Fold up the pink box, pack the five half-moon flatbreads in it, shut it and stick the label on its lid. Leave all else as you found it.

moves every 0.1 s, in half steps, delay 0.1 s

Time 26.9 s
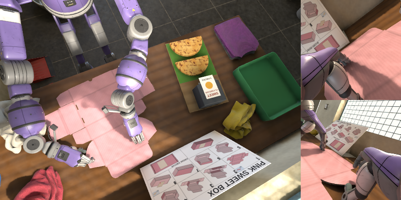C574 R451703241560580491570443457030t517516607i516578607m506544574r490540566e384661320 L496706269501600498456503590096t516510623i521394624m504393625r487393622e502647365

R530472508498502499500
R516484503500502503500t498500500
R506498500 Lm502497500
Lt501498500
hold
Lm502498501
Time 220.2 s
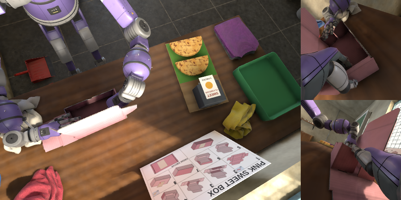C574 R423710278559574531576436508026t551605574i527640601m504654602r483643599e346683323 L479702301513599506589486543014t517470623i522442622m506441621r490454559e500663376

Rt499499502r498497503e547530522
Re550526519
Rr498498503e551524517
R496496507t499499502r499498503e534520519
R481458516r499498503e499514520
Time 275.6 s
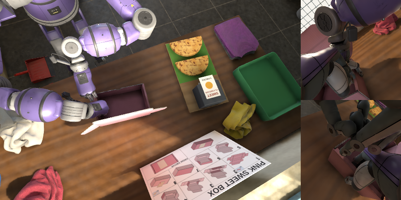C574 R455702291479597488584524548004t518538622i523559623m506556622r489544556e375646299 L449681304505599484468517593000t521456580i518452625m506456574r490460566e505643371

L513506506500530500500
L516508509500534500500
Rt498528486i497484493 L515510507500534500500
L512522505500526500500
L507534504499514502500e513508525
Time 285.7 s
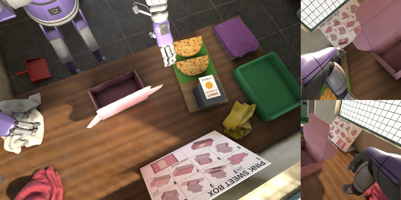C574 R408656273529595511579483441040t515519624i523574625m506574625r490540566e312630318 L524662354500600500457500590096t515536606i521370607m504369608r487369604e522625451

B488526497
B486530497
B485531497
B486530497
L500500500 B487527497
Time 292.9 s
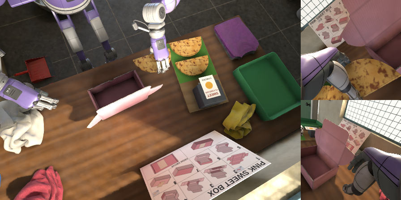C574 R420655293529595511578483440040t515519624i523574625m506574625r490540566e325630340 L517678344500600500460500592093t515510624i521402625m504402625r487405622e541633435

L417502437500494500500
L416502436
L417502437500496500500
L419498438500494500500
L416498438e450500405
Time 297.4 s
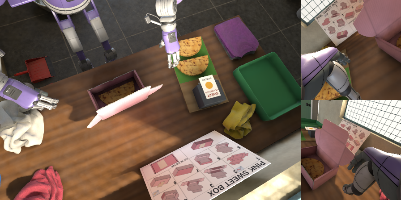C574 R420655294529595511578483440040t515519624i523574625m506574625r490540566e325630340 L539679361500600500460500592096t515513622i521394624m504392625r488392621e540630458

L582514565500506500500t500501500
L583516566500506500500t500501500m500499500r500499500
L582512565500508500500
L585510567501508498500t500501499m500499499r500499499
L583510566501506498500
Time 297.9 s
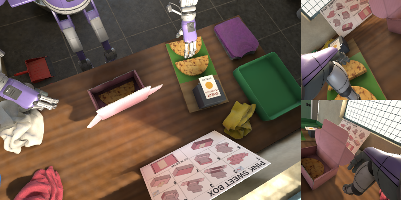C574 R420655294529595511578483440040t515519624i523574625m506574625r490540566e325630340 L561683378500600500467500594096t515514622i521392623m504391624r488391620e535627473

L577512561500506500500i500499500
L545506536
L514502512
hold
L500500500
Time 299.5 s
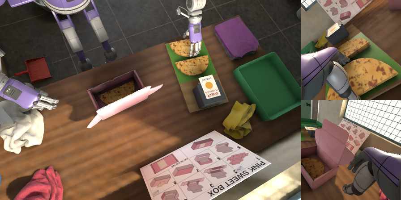C574 R420655293529595511578483440040t515519624i523574625m506574625r490540566e325630340 L571702389500600500471500596096t515515621i521391623m504391623r488390620e535628475

Lt500498501i500506502m500502501r500501501
Lt500493503i500511503m500507502r500507502
Lt500489503i500513502m500511502r500511502
L500500500t500490502i500508501m500510501r500511501
Lt500501500i500501500m500506500r500506500
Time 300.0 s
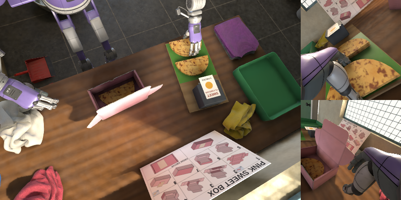C574 R420655293529595511578483440040t515519624i523574625m506574625r490540566e325630340 L571701388500600500471500596095t515509623i521400625m504399625r488400622e535628475

Lt500504499i500503501m500501500r500506500
Lt500497501i500507502m500502501
Lt501487503i500510502m500503501
L500502500t500482503i500510501m500504501
Lr500502500
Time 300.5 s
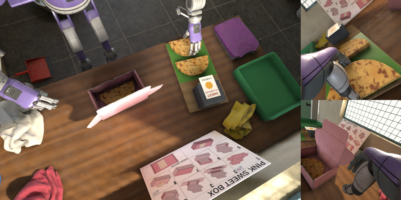C574 R420655294529595511578483440040t515519624i523574625m506574625r490540566e325630340 L571701388500600499471501596094t515510623i521402626m504400625r488405621e535628475

Lt500480504i500513500m500508500r500503500
Li499514501m500508500
Lr500504501
L499496502
L500458503
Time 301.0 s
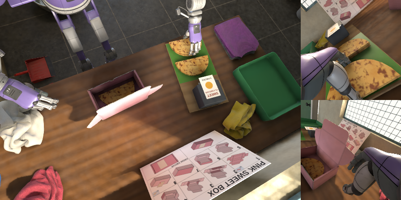C574 R420655293529595511578483440040t515519624i523574625m506574625r490540566e325630340 L571701388500600500471500596093t515510624i521403625m504402625r487405622e535628475

L498416499
L485400484
L468410470
L447444454500496500500
L429474442500494500500
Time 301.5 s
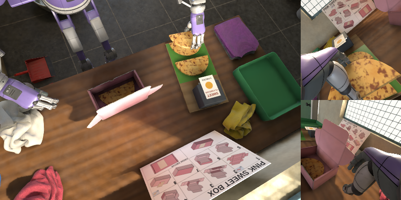C574 R420655294529595511578483440040t515519624i523574625m506574625r490540566e325630340 L564680383500600500470500595092t515510624i521403625m504403625r487405622e534625476

L420490434500496500500
L415498430500496500500e522514450
L415500430500494500500e524510439
L414498429
L415498430500496500500
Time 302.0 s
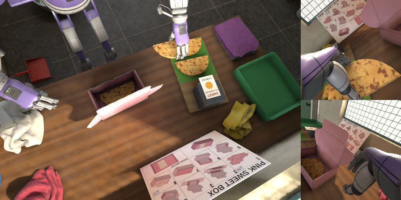C574 R420655294529595511578483440040t515519624i523574625m506574625r490540566e325630340 L541679364501600500465500594092t515510624i521403625m504403625r487405622e539629462

L417500431500494503500
L414502431499494502500t499480504i500513501m501504500r501502500
L415502433500496500500
L415500433500496500500e498510398
L417496434500494500500e492504398
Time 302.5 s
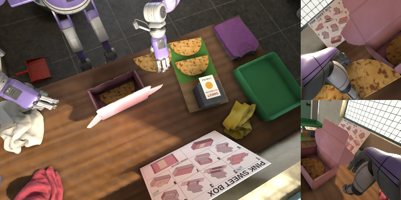C574 R420655293529595511578483440040t515519624i523574625m506574625r490540566e325630340 L518679346500600500461500592092t514510624i521403625m504403625r488405622e541633437

L413496433500494500500e482506389
L413496433500496500500e472508389
L413498433500496500500e463508392
L417500434498494499500e455504396
L414500434498494499500
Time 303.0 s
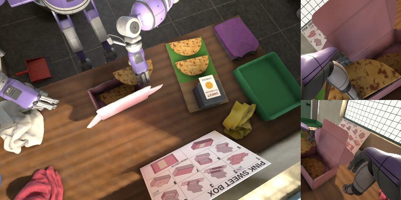C574 R420655293529595511578483440040t515519624i523574625m506574625r490540566e325630340 L495678327500600500456500590092t514510624i521403625m504403625r488405622e533635408

L415504433500496500500
L429524439499496502500
L448542450
L474532472
L491512492500500500500t501480504m499504500
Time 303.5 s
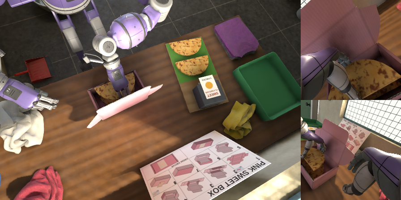C574 R420655293529595511578483440040t515519624i523574625m506574625r490540566e325630340 L478685313500600500453500588092t514510624i521403625m504403625r488405622e520639390

hold
hold
hold
hold
L501528498e499508502
L503556497e496522502
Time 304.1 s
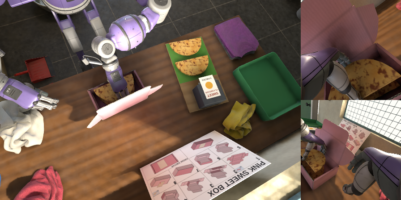C574 R420655294529595511578483440040t515519624i523574625m506574625r490540566e325630340 L478685313500600500453500588092t515510624i521403625m504403625r488405622e520640390

L504570495e495532503
L504566495e492530501
L503556497
L500542500t500485503i499510501m500503500
L499524502t500495501i500503500m500501500r500501500
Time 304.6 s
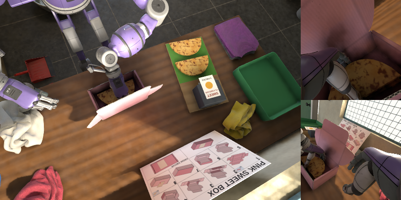C574 R420655293529595511578483440040t515519624i523574625m506574625r490540566e325630340 L479702312500600500453500588092t515510624i521403625m504403625r488405622e518647390

Lt500501500i500499500m500499500r500499500
Li500498500m500498500r500498500
L500500500t500501500i500498500m500498500r500498500
Lt500501500i500498500m500497500r500497500
L500494500t500502499i500498500m500497500r500497500
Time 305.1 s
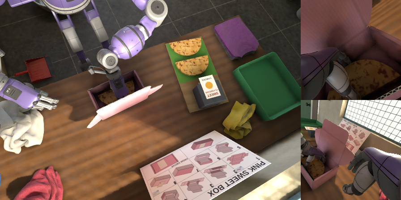C574 R420655294529595511578483440040t515519624i523574625m506574625r490540566e325630340 L479704312500600500453500588096t515513623i521401625m504400625r488403622e518648391

L500466500
L503434500t500501500
L500422500t500498501i500497500m500498500r500495500
L497420503t500496501m500499500r500496500e507454492
L505416515t500497501m500498500r500496500
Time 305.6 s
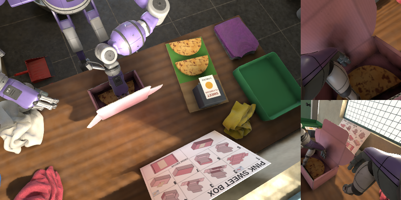C574 R420655294529595511578483440040t515519624i523574625m506574625r490540566e325630340 L479690312500600500453500588096t515513623i521397625m503397625r488398622e520640390

L521418531i500499500r500498500
L545446546r500498500
L570474557i500501500r500499500
L583492563t500501500i499500500m501499500r500499500e555490584
L586496569i500499500m501498500r500499500e553490595
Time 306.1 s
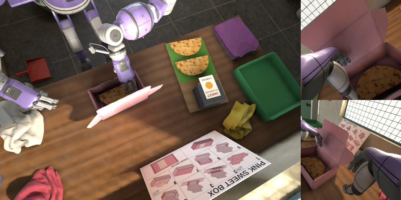C574 R420655293529595511578483440040t515519624i523574625m506574625r490540566e325630340 L490675324500600500453500588096t515511623i521396625m503396625r488395622e531634404

L585498567e546492600
L582500565r500499500
L582504565500502500500
L580510566500506500500t500501500i500498500m500499500
L582512567501508498500
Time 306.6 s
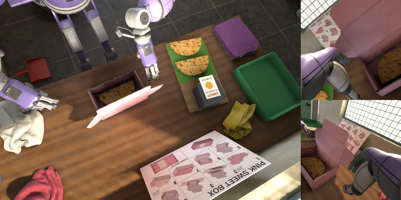C574 R420655293529595511578483440040t515519624i523574625m506574625r490540566e325630340 L513675342500600500454500589096t515512623i521396625m504394625r488393622e541633432

L582512565503508500500t500501499i500498499r500499499
L583514563502506501500t500501500
L585514567500506500500m500499499
L582512565500508500500i500499500r500499500
L579512565500508500500t500501499m500498499r500499500
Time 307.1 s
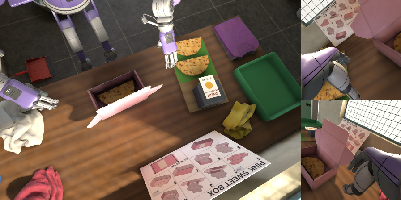C574 R420655293529595511578483440040t515519624i523574625m506574625r490540566e325630340 L536679360500600500461500592096t515513623i521393624m504393625r488392621e540630459

L579512565500506500500
L580512566500506500500t500502499i500499499r500499499
L580512569500508500500
L583512569500508500500
L583512566500508500500
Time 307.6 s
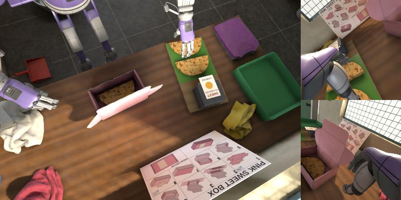C574 R420655294529595511578483440040t515519624i523574625m506574625r490540566e325630340 L558682378500600500467500595096t515515622i521395624m504391624r488391620e535626475

L578510559500506500500i500496498
L548506536501504498500
L518502513501502498500
hold
hold
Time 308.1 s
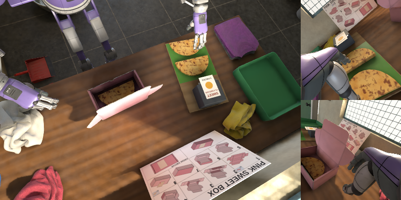C574 R420655294529595511578483440040t515519624i523574625m506574625r490540566e325630340 L571684388500600500471500596096t515515622i521395624m504391624r488391620e533625478

L499528502500502500500
L499554502500506500500
L500566503500506500500
L500562503500506500500
L499556502
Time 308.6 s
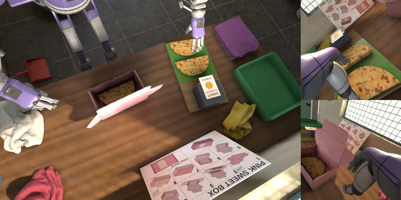C574 R420655293529595511578483440040t515519624i523574625m506574625r490540566e325630340 L571695389500600500475500597096t515515622i521395624m504391624r488391620e534627475

L498548499
L500530500
hold
hold
Lt500497501i500503501m500503501r500502501
Lt500492503i500509501m500509501r500508502
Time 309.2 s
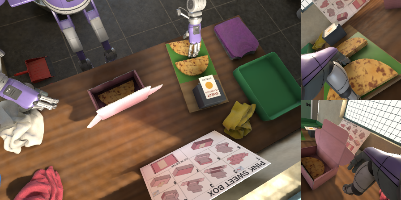C574 R420655294529595511578483440040t515519624i523574625m506574625r490540566e325630340 L571703389500600500476500597096t515515622i521395624m504391624r488391620e535628474

Lt500488503i500506501m500512501r500511501
L500502500i500498499m500511500r500511501
Lt500503499m500505500r500505500
Lt500494502i500505501m500501500r500505500
Lt500486503i500510502m500503501r500503500
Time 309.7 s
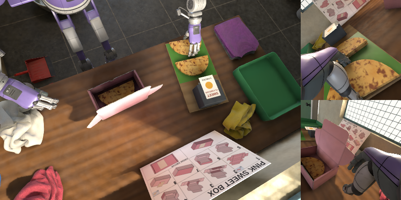C574 R420655294529595511578483440040t515519624i523574625m506574625r490540566e325630340 L571703389500600500476500597096t515511623i521397625m504401625r488403622e535628474

Lt501477504i500513502m500504501r500503500
Lm500505500r500503500
Lm500506500
Lt500480503r500504501
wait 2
L498456499
L497412497
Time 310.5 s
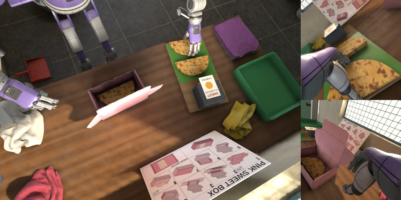C574 R420655294529595511578483440040t515519624i523574625m506574625r490540566e325630340 L571702389500600501476499597092t515508624i521401626m504401625r487404622e535628475

L487392491
L470404480500498500500
L449432459500496500500
L429464442500494500500
L420484434500494500500
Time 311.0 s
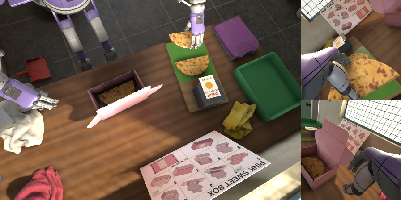C574 R420655294529595511578483440040t515519624i523574625m506574625r490540566e325630340 L562679382500600500474500596092t515508624i521401625m504401625r487404622e535625475

L418494433500494500500
L417498431499494502500
L417498431499494502500e521518436
L412500430500494500500
L414500431500494500500
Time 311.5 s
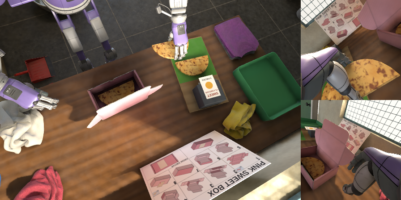C574 R420655294529595511578483440040t515519624i523574625m506574625r490540566e325630340 L539678363500600500468500595092t515508624i521401625m504401625r487404622e540631459

L414502434499494502500t499480503i499510502r501503500
L414500431500494500500
L415498433500492500500
L414498431500492500500e492516393
L417498434500494500500
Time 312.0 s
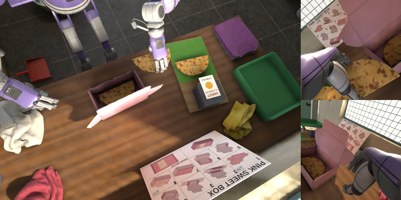C574 R420655293529595511578483440040t515519624i523574625m506574625r490540566e325630340 L516678345500600500461500592092t515508624i521401626m504401625r488404622e540637432

L418500433500494500500
L418502433500494500500
L418502430500494500500e456508394
L414502429500494500500e447504396
L415506433498494499500e442506405
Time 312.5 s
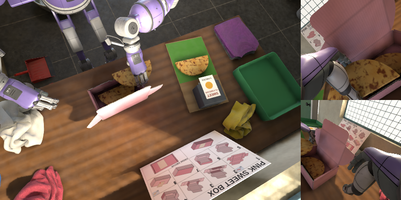C574 R420655294529595511578483440040t515519624i523574625m506574625r490540566e325630340 L493678326500600501456499590092t515508624i521401626m504401625r488404622e530640403

L427526440498494499500e442514424
L442540448e447522442
L468530470499498502500e469516471
hold
hold
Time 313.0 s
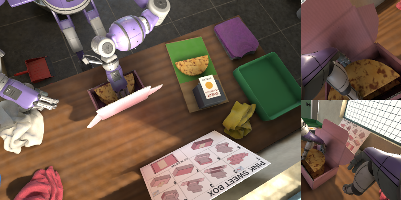C574 R420655293529595511578483440040t515519624i523574625m506574625r490540566e325630340 L478685313500600500452500588092t515508624i521401626m504401625r488404622e519644390

hold
hold
hold
L500524497
L500550494
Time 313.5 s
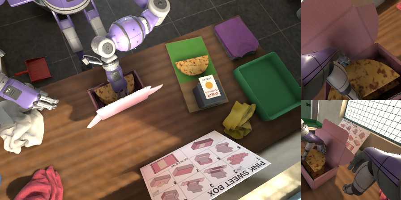C574 R420655294529595511578483440040t515519624i523574625m506574625r490540566e325630340 L478687313500600500452500588092t515508624i521401626m504401625r488404622e519645390

L501560493
L501558493
L501548496
L501540498t499486502i499508501m500504500e497512503
L501520498t500495501i500503500m500501500r500501500
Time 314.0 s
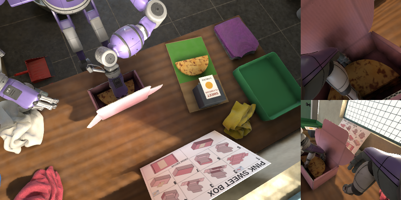C574 R420655293529595511578483440040t515519624i523574625m506574625r490540566e325630340 L479701312500600500452500588092t515508624i521401626m504401625r488404622e517651391

L502506501t500501500i500499500m500499500r500499500
Li500498500m500498500r500498500
Lt500501500i500498500m500498500r500498500
Li500498500m500497500r500498500
L500496500i500499500
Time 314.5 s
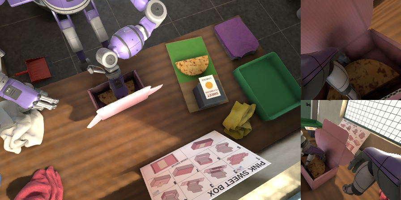C574 R420655294529595511578483440040t515519624i523574625m506574625r490540566e325630340 L479702312500600500452500588096t515511623i521398625m504399625r488402621e517652391

L502472501
L500444503m500498500
L499430504m500499500
L499426507i500499500m500498500r500495500
L505422515i500498500e514458499
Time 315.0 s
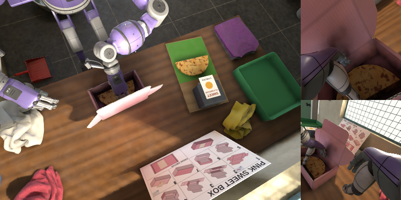C574 R420655294529595511578483440040t515519624i523574625m506574625r490540566e325630340 L479688313500600500452500588096t515511623i521398625m504396625r487400622e519646391

L518422526r500495500e522454508
L543446542
L567474554i500498500m500499500r500498500
L577492561
L581496562t500501500r500499500
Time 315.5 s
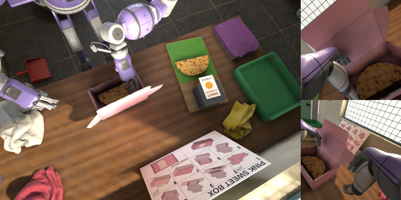C574 R421655294529595511578483440040t515519624i523574625m506574625r490540566e325630340 L492675325500600500452500588096t515511623i521395625m504395625r487394622e530640403

L583498560i500499500e545486589
L584500556m500499500r500499500
L587502549501502498500
L588508541503506500500t500501500i500498500m500499500
L593510535502506501500
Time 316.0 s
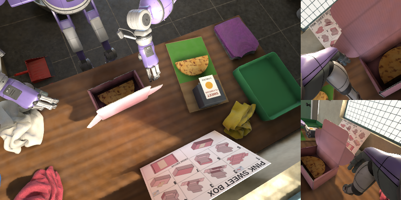C574 R420655294529595511578483440040t515519624i523574625m506574625r490540566e325630340 L515676339500600500454500589096t515512623i521394624m504394625r487393621e540637428

L595514531500506500500m500499500r500499500
L597514528500506500500
L594512525500506500500t500501499i500498499m500499499r500499499e504486556
L596510527498508499500
L597510528498508499500m500499499r500499499
